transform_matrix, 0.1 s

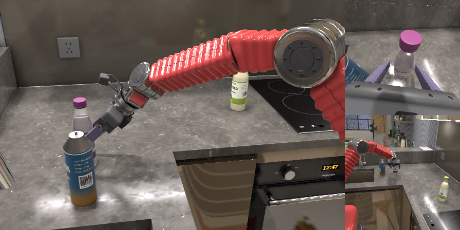R 556 638 964, 22 67 -71, 95 -31 0, 89. Camera -326 540 1479, 88 -16 -45, -17 -99 1
matrix: 0.220 0.950 0.222 0.556 0.671 -0.313 0.673 0.638 0.708 0.001 -0.706 0.964; gripper: 0.089

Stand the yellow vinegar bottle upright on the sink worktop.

matrix: 0.220 0.950 0.223 0.554 0.672 -0.313 0.671 0.634 0.707 0.002 -0.707 0.969
